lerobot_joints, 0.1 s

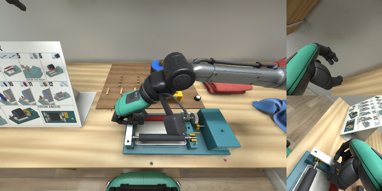R joints 103 42 -85 130 94 -55 -1, 335 44 72, -5 3 -100, 1 100 3, 6, tips 18 32 107, 18 61 108, 7 44 63, -10 43 57, -22 41 52. L joints 147 76 -96 114 64 -73 49, 574 335 353, 48 9 -87, -86 -15 -49, 38, tips 15 -20 125, 24 -73 125, 6 -73 125, -10 -40 66, -21 -39 59. Torso joints 143. Base. Head 0 34. Camera 200 0 375, 65 0 -76, 0 -100 0
{"right_j1.pos": 102.7, "right_j2.pos": 41.5, "right_j3.pos": -84.9, "right_j4.pos": 130.3, "right_j5.pos": 94.2, "right_j6.pos": -55.3, "right_j7.pos": -0.7, "right_grip.pos": 6, "right_thumb_x.pos": 17.6, "right_thumb_y.pos": 31.8, "right_thumb_z.pos": 106.8, "right_index_x.pos": 18.0, "right_index_y.pos": 60.6, "right_index_z.pos": 107.8, "right_middle_x.pos": 6.6, "right_middle_y.pos": 44.4, "right_middle_z.pos": 63.4, "right_ring_x.pos": -10.1, "right_ring_y.pos": 42.9, "right_ring_z.pos": 56.5, "right_little_x.pos": -21.7, "right_little_y.pos": 41.2, "right_little_z.pos": 51.9, "left_j1.pos": 147.0, "left_j2.pos": 75.6, "left_j3.pos": -96.1, "left_j4.pos": 114.1, "left_j5.pos": 63.9, "left_j6.pos": -72.7, "left_j7.pos": 49.2, "left_grip.pos": 40, "left_thumb_x.pos": 14.8, "left_thumb_y.pos": -20.3, "left_thumb_z.pos": 124.7, "left_index_x.pos": 23.7, "left_index_y.pos": -73.4, "left_index_z.pos": 125.1, "left_middle_x.pos": 6.2, "left_middle_y.pos": -73.3, "left_middle_z.pos": 125.3, "left_ring_x.pos": -9.5, "left_ring_y.pos": -40.2, "left_ring_z.pos": 66.4, "left_little_x.pos": -21.0, "left_little_y.pos": -38.8, "left_little_z.pos": 59.2, "t1.pos": 143.2, "forward.pos": 0.0, "left.pos": 0.0, "turn_left.pos": 0.0, "pan.pos": 0.1, "tilt.pos": 34.4}

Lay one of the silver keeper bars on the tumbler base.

{"right_j1.pos": 102.6, "right_j2.pos": 40.7, "right_j3.pos": -85.0, "right_j4.pos": 129.4, "right_j5.pos": 95.3, "right_j6.pos": -56.4, "right_j7.pos": -1.2, "right_grip.pos": 0, "right_thumb_x.pos": 17.8, "right_thumb_y.pos": 35.3, "right_thumb_z.pos": 104.8, "right_index_x.pos": 18.3, "right_index_y.pos": 55.9, "right_index_z.pos": 105.3, "right_middle_x.pos": 6.6, "right_middle_y.pos": 44.4, "right_middle_z.pos": 63.3, "right_ring_x.pos": -10.3, "right_ring_y.pos": 43.2, "right_ring_z.pos": 56.3, "right_little_x.pos": -21.1, "right_little_y.pos": 40.3, "right_little_z.pos": 52.7, "left_j1.pos": 147.0, "left_j2.pos": 75.6, "left_j3.pos": -96.1, "left_j4.pos": 114.1, "left_j5.pos": 63.9, "left_j6.pos": -72.6, "left_j7.pos": 49.2, "left_grip.pos": 39, "left_thumb_x.pos": 14.7, "left_thumb_y.pos": -20.4, "left_thumb_z.pos": 124.7, "left_index_x.pos": 23.7, "left_index_y.pos": -73.4, "left_index_z.pos": 125.1, "left_middle_x.pos": 6.2, "left_middle_y.pos": -73.6, "left_middle_z.pos": 125.3, "left_ring_x.pos": -9.6, "left_ring_y.pos": -40.3, "left_ring_z.pos": 66.4, "left_little_x.pos": -20.8, "left_little_y.pos": -38.8, "left_little_z.pos": 59.2, "t1.pos": 143.2, "forward.pos": 0.0, "left.pos": 0.0, "turn_left.pos": 0.0, "pan.pos": 0.0, "tilt.pos": 34.4}
